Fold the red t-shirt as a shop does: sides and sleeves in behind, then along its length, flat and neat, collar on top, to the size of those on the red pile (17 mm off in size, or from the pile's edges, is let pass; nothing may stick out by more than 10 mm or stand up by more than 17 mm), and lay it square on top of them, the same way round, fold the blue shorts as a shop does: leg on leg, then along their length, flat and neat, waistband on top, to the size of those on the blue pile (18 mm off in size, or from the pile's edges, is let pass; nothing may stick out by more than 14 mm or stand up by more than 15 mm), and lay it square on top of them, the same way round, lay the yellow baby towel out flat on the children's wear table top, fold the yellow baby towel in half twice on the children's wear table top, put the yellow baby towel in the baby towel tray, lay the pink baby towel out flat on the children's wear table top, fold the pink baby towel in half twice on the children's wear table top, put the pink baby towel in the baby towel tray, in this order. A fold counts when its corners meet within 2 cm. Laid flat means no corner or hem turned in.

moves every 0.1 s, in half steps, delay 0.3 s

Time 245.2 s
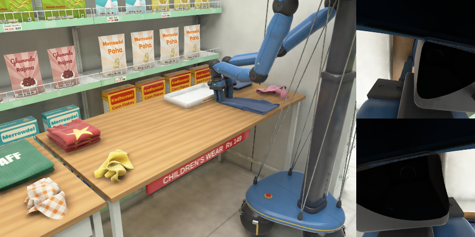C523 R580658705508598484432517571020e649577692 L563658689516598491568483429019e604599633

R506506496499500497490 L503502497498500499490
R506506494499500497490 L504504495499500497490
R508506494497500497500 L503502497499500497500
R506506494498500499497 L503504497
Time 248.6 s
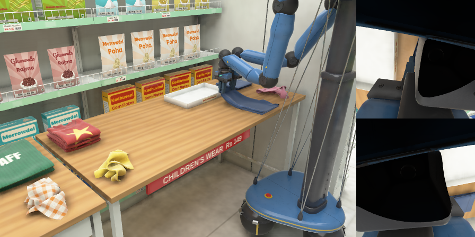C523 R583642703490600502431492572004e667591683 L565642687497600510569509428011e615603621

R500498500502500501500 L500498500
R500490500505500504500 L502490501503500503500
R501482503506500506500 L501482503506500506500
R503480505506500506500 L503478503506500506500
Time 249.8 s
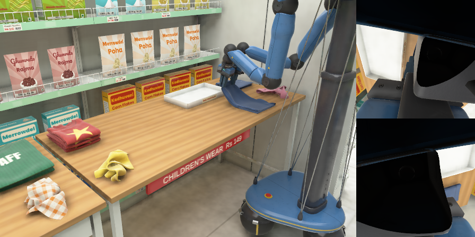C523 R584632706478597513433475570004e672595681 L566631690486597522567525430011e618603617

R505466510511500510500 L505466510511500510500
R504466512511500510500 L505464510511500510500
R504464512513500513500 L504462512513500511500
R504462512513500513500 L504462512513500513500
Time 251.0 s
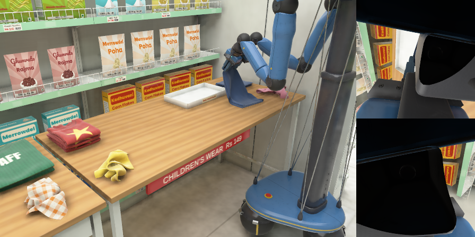C523 R587607715455581538444441558004e683599679 L570606699463581546556559442011e622603612

R512458521513500511500 L512458521513500513500
R514458522513500511500 L514458520511500510500
R514456520511500512500 L514458520511500510500
R513456519509502510500 L514458520511500510500
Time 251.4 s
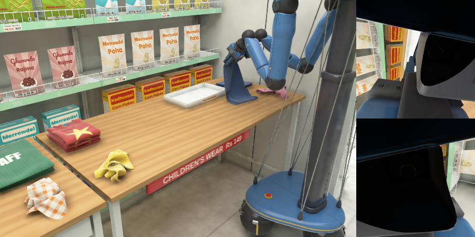C523 R590598719448572545449431552004e686600678 L572597703456572554550569448011e621603613

R513456519509502510500 L514458520509500510500
R514458520509500510500 L514458520508500509500
R518458521511500510500 L517458518509500510500
R518458521511500510500 L518460521509502510500
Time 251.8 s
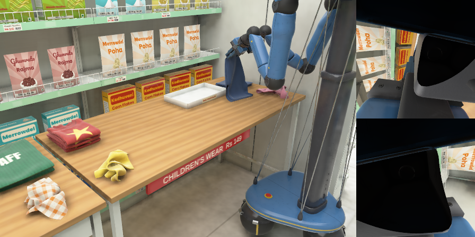C523 R593587724442564551456423546004e687600679 L576586708451563560544577455012e621603616

R518460521510500508500 L518460521510502508500
R520460523508500507500 L520460522508500507500
R521460526508500509500 L521458526508500507500
R523460527508500509500 L520460528506500506500
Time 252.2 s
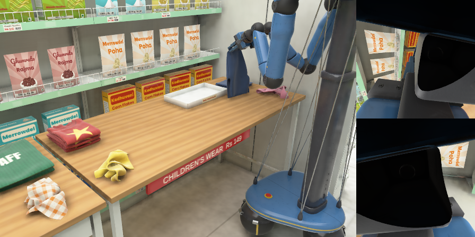C523 R597579728439557555460418541004e689601679 L580578712447556564539582459012e620603620

R522464529506500506500 L522464529506500506500
R521472530506502506500 L524472529506500506500
R520478530507502504500 L521480530504500506500
R518484534504500501500 L518486535
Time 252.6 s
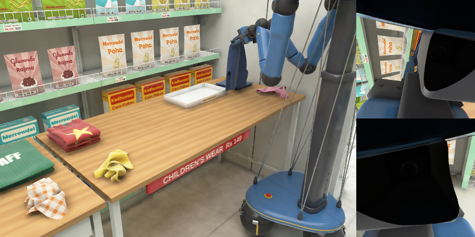C523 R602570735435550558466413536004e690601681 L585569719444549567535587464012e620602629

R516488541 L516490541
R513492549498500499500 L514492547499500497500
R511494550 L509494549
R508494551 L506494551
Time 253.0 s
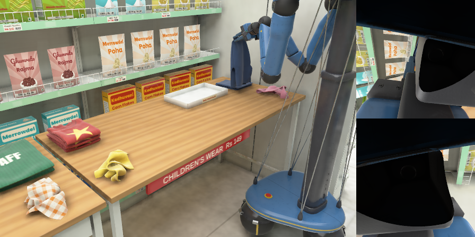C523 R606567744435548559466412534004e690600684 L589566727443548567533588466012e622600636

R506494551498500499500 L504494550499500497500
R503496547 L503496547
R500498544501500498500 L501496542
R499496540499502497500 L497496539498502499500
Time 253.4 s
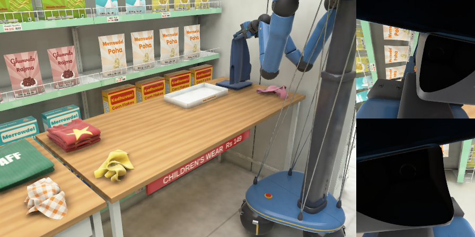C523 R608566755435550558466413536004e687599690 L590565739444550566535587465012e622597647

R497498535 L496498537497502497500
R495498534499500497500 L493500534497500497500
R493498534497500497500 L493498534497500497500
R493498534497500497500 L493498534497500497500
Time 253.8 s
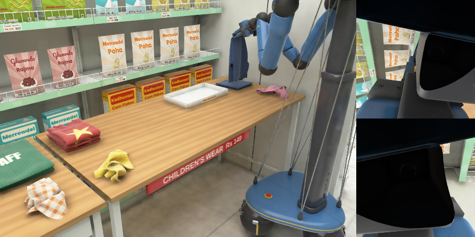C523 R607566763436551558465414537004e684597695 L590565747445551566536586463012e622593654

R494500532497500497500 L492500531
R492500531 L492500529499500497500
R490500528499500497500 L491500527497500497500
R491500527497500497500 L489500526497500497500
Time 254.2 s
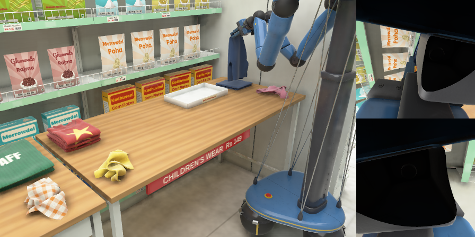C523 R605566772438555556462416539004e681594701 L588565756446554564538584461012e621590660

R490498524 L490500524497500497500
R490500522498500499500 L490500522
R490500522499500497500 L489500521499500497500
R489500520499500497500 L489500520499500497500
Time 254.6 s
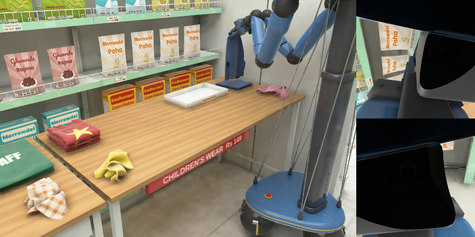C523 R603566778439557555461418541004e678591706 L585565761447557563540582459012e619586665

R490500516498500499500 L489500515
R495500509498500499500 L493498508498500499500
hold
hold
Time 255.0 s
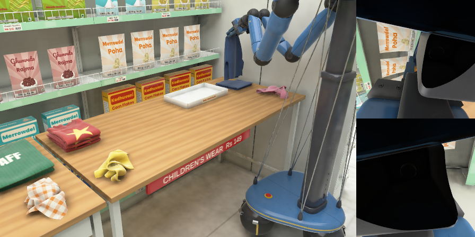C523 R601567782439558554459419542004e676589709 L583565765448558562541581458012e618584669

hold
hold
R500498500 L500500500
L500500500
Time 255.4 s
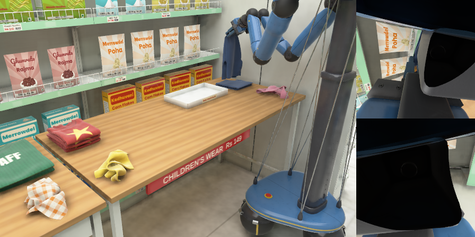C523 R600567782440559554459419542004e676588709 L583565766448559562541581457012e618583669

hold
hold
hold
hold
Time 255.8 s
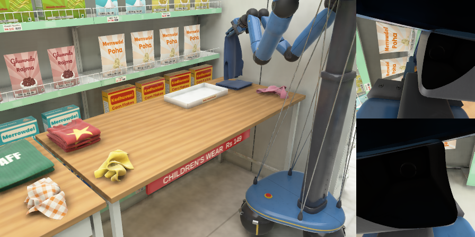C523 R600567782440559554459419542004e676588709 L583565766448559562541581457012e618583669

L501498498
hold
hold
hold
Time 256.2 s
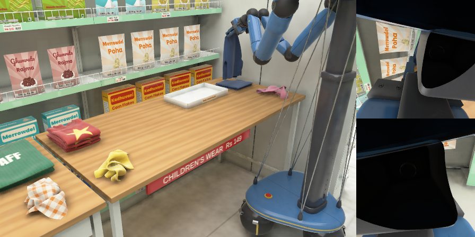C523 R600567782440559554459419542004e676588709 L583565766448559562541581457012e618583669

hold
hold
hold
hold
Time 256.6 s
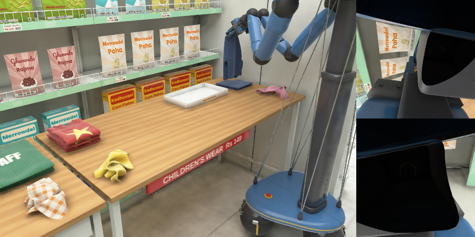C523 R600567782440559554459419542004e676588709 L583565766448559562541581457012e618583669

hold
hold
hold
hold
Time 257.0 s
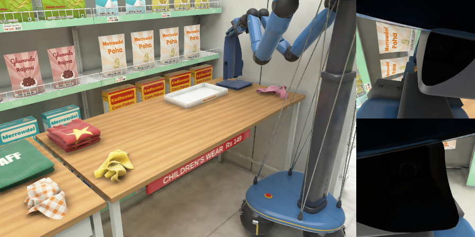C523 R600567782440559554459419542004e676588709 L583565766448559562541581457012e618583669

hold
hold
hold
hold
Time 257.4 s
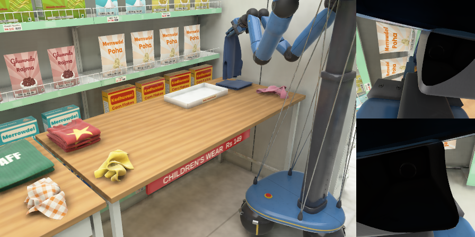C523 R600567782440559554459419542004e676588709 L583565766448559562541581457012e618583669

hold
hold
hold
hold
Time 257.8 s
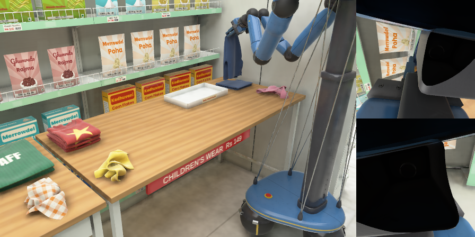C523 R600567782440559554459419542004e676588709 L583565766448559562541581457012e618583669

hold
hold
hold
hold
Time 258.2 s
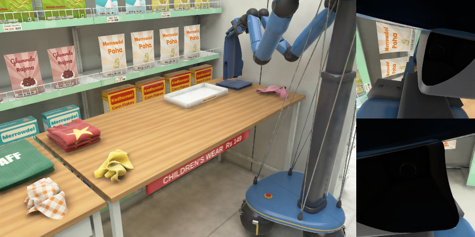C523 R600567782440559554459419542004e676588709 L583565766448559562541581457012e618583669

hold
hold
hold
hold
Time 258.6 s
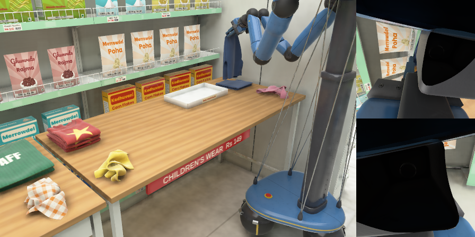C523 R600567782440559554459419542004e676588709 L583565766448559562541581457012e618583669

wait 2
R498500506 L497500503
R494500511499500497500 L495500509
R492500512 L492500512499500497500
R492502512498500499500 L489502513497500497500
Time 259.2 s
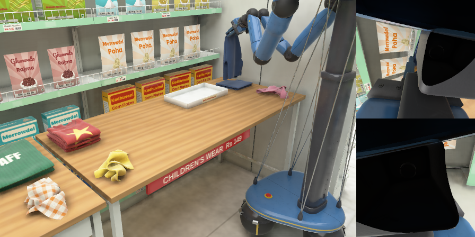C523 R600567782440559554459419542004e676588710 L583565766448559562541581457012e617583669

R492504512496500499500 L492504512
R492502512 L492504512499500497500
R492502512499500497500 L492504512499500497500
R492504512499500497500 L492504512497500497500
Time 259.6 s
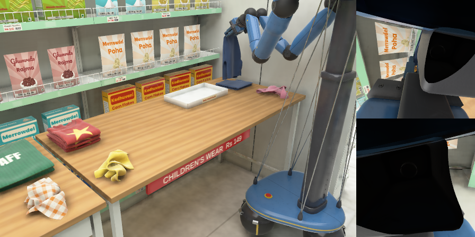C523 R598568785440561552458421544004e674586712 L581566769449561561542579456012e616581672

R494506513497500497500 L492506512
R494506511497500497500 L494508511497500497500
R495508509497502497500 L495508509497500497500
R497508508497502497500 L496508507497500497500
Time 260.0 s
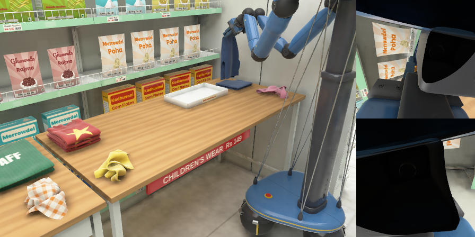C523 R596569789442563551456423546004e672584714 L579568772451563560544577455012e615579674

R498512506497500497500 L498512506
R498514506 L499514504496500499500
R498516506497500497500 L499516504497500497500
R499516502 L499516504497500497500
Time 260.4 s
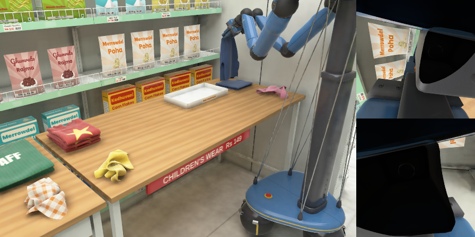C523 R595572791444566550454425548004e671583715 L578570774452566558546575453012e614578675

R500516500497500497500 L500518500497500497500
R503518497497500497500 L503516497
R507516492 L506516494499500497500
R513514487499500497500 L512514489
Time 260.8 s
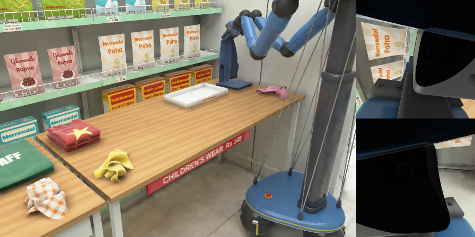C523 R595575791445568548453427549004e671583715 L578574775453568557547573451011e614578675

R516512482 L516514482498500499500
R517514480497500497500 L519514481498500499500
R519514481 L519514481498500499500
R519516481 L519514481499500497500
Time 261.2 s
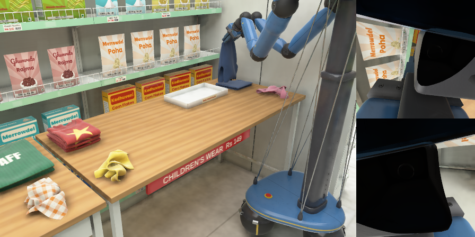C523 R598579788446570547452428550004e673585713 L580578772454569556548572450011e615580673

R517516480498500499500 L519516481497500497500
R516516482497500497500 L516516482
R516514484 L514514484498500499500
R514516484 L514516484
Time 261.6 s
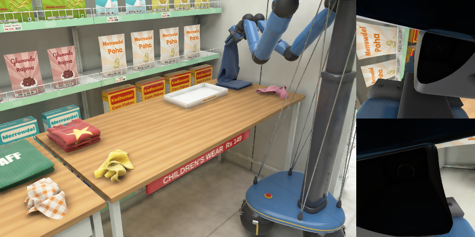C523 R601582785447571547451429551004e677588710 L584581768455571555549570449011e616583669

R514516484498500499500 L513516485499500497500
R514514484 L513514485
R513514485499500497500 L514514484498500499500
R513514485497500497500 L514514484498500499500
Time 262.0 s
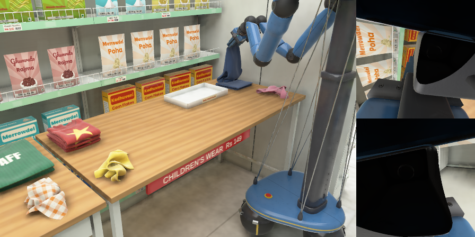C523 R605586781448572546450431552004e679591707 L587585765456572554550569448011e618586666

R513514485 L511514485
R513512487 L511512487499500497500
R511512487 L511510487
R511512487499500497500 L511512487498500499500
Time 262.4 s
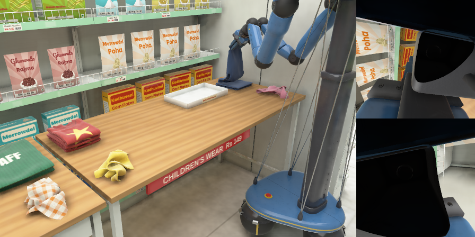C523 R607589778449573545449432553004e682593704 L590588762457573553551568447011e619588663

R510510489 L510512489
R510510489498500499500 L510510489
R508510490498500499500 L510508491
R507508492 L507508492499500497500
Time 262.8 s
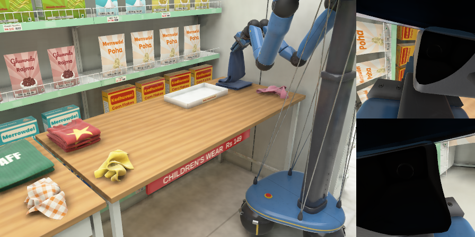C523 R610592775449574544449433553004e684595701 L593591759458574552551567447011e620590660

L504504493
hold
R501500498 L500500500
hold
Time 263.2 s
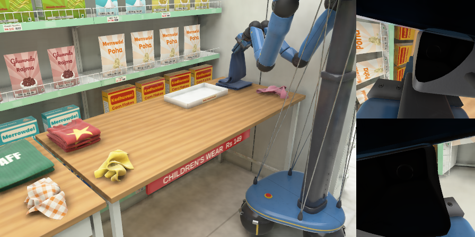C523 R611594774449574544448433554004e686596700 L594593757458575552552566446011e620591658

hold
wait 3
R503498497 L503498497
R506500494 L507498492501500503500
R508500490 L508500490
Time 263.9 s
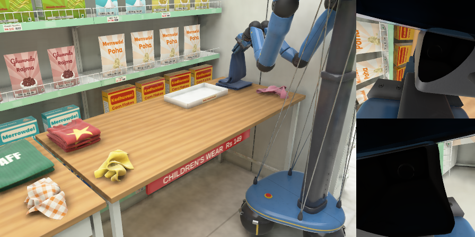C523 R611594773449574544448433554004e686596700 L594593757458575552552566446011e620591658

R511498487 L508500488
R511500487502500501500 L511498487
R511500487 L511500485
R513500485 L511500485502500501500
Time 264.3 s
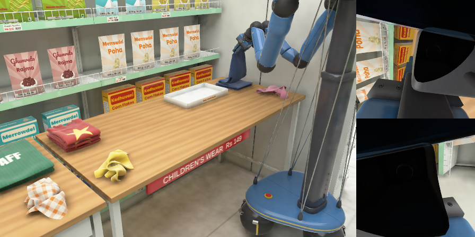C523 R613594772449574544448433554004e687597698 L596593755458574552551567447011e621592657

R513500485 L513500485
R511500485499500502500 L513500485
R511498485501500503500 L511500485501498503500
R513500485 L511500485
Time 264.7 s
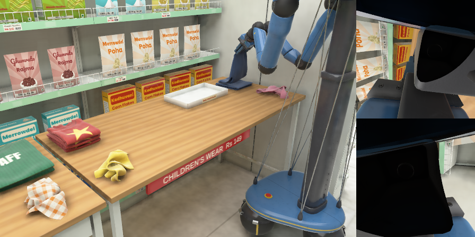C523 R616594768449574544449432553004e690598695 L599593752458573553551568447011e622593654

R511502487 L511500485
R510500489 L511500487
R510500489502500501500 L510500489
R510500491 L508498490502500501500
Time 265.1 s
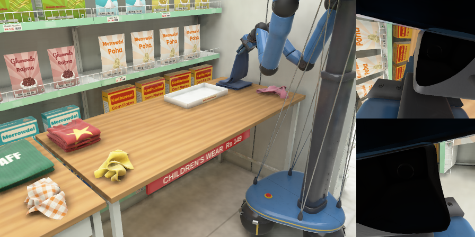C523 R618594765448573545449432553004e693600692 L601593749456573553551569448011e623595651

R507498492 L507498492
R504498495
hold
hold
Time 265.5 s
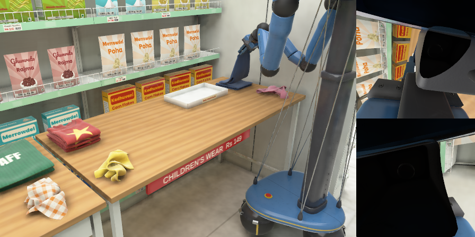C523 R620594763448572546450431552004e695600690 L603593747456572554551569449011e624596649

hold
R501500498
L503500499
R506498496 L506500496
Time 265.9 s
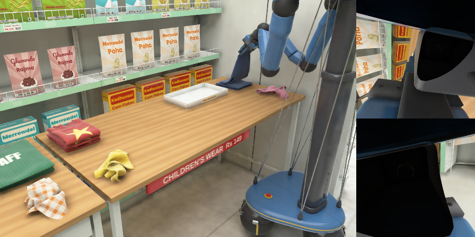C523 R620594763448572546450431552004e695600690 L603593747456572554551569448011e624596649

R510498495 L508500494
R511498493 L511498493
R513498492 L513498492
R516500491 L516498491
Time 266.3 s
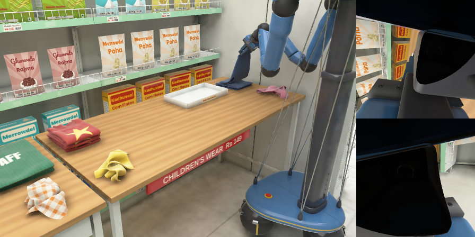C523 R621594762448572546450431552004e695601689 L604593746456572554551569448011e624596648

R516500491 L516498491
R516500491 L516500491
R516498491 L516500491
R514500490 L513500492
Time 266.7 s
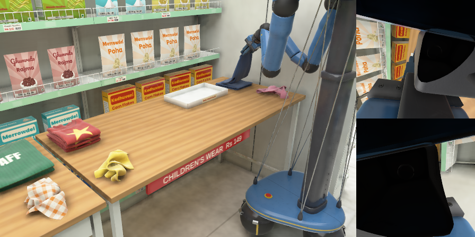C523 R624594761448572546450431552004e698601687 L607593744456572554551569449011e625596647

R513500492 L511500493
R511500493 L511498493
R508500496 L508498494
R503498497
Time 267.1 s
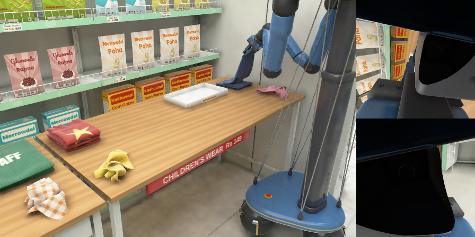C523 R628594759448572546450431552004e700602685 L610593742456572554551569448011e626597646

R501498498
L500500500
hold
hold
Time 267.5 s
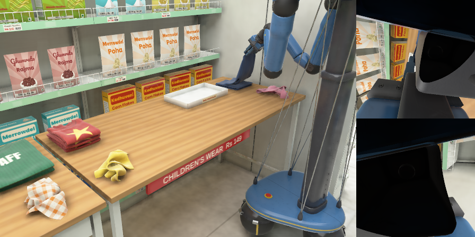C523 R628594758448572546450431552004e701602684 L611593742456572554551569448011e627597646

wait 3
R494494504 L494494504
R489490509 L489490509
R485488512501500503500 L486488510501500503500
R485488512 L485488512
R487488513 L485486514
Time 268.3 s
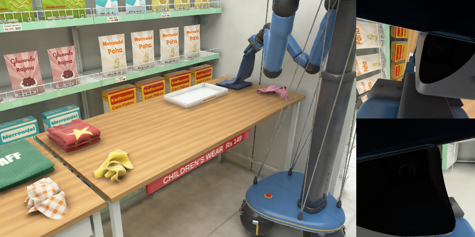C523 R627593759448572546450431552004e699602686 L610592743456572554551569449011e626596647

R487486513 L485484514502500501500
R485484514502500501500 L485486514
R482484515 L485486514501502503500
R484484516502500501500 L484484516
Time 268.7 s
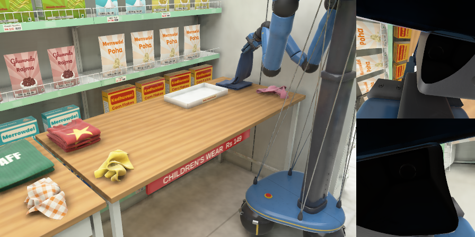C523 R624590762447571546451430551004e696601689 L606589746455571555550570449011e626595650

R484482518501500503500 L482482517502500501500
R484482518501500503500 L482482517
R482482517 L482482517501500503500
R482482517502500501500 L482482517503500503500
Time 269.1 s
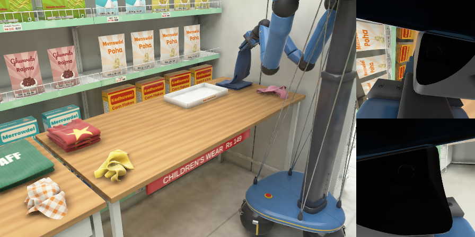C523 R620587766446570547451429550004e692599694 L603586749455570555549571449011e625593654

R484478518 L484480518
R484478518501500503500 L484480518
R483478520 L481478519502500501500
R480476521501500503500 L482476521
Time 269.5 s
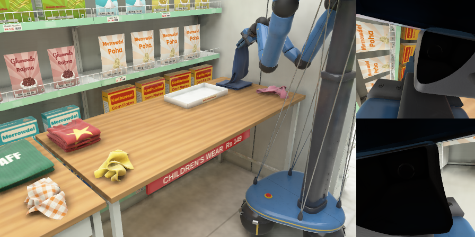C523 R616583770446569548452428550004e688597698 L599582754454569556548573450011e623591658

R480474523 L484474522501500503500
R482472523504500501500 L482472521
R483470524 L482472521503500503500
R483472524501500503500 L483474524
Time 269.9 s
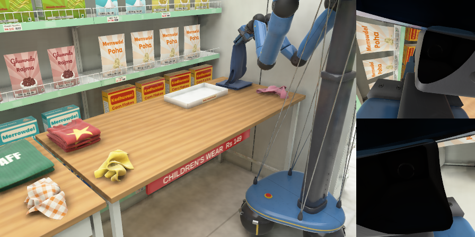C523 R612578775445568548453427549004e683594704 L595577758454568557547573451011e622588663

R486476523501500503500 L483476524
R486480523 L484482522502500501500
R484486522502500501500 L487486521
R483492520 L485492520
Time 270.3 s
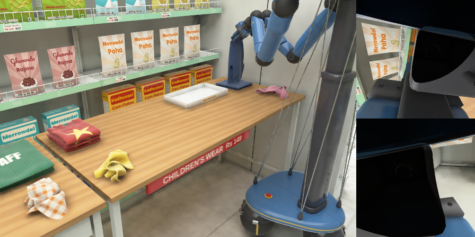C523 R608572780444567549454426548004e679590709 L591571764453567558546575452011e620584669

R483494520 L484494522
R485496520 L485496520
R488498517 L486498516
R494500511 L492500512
